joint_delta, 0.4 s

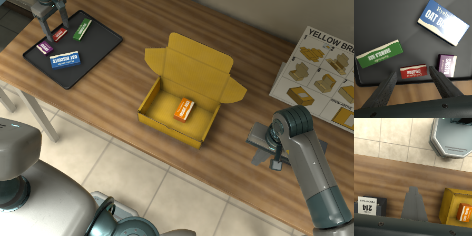R joints 88 77 -74 122 -83 102 -134, 456 -437 978, 0 0 -100, 1 100 0, 0. L joints 97 49 -119 73 102 -70 104, 682 461 812, -1 -1 -100, -99 11 1, 84. Torso joints 646. Base. Camera 41 -287 1861, 44 12 -89, 43 -90 9

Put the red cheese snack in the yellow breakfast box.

L488499500500492514503500 B500500500
